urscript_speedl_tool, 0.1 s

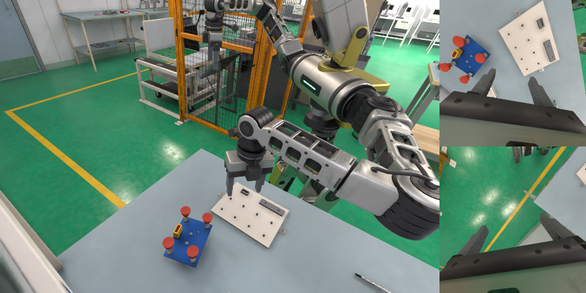R -14 288 952, 0 100 0, 21 0 -98, 110. L 91 451 400, 0 100 0, 98 0 21, 70. Base. Camera 647, 3 61 79, 100 -6 0

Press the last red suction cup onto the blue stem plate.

halt
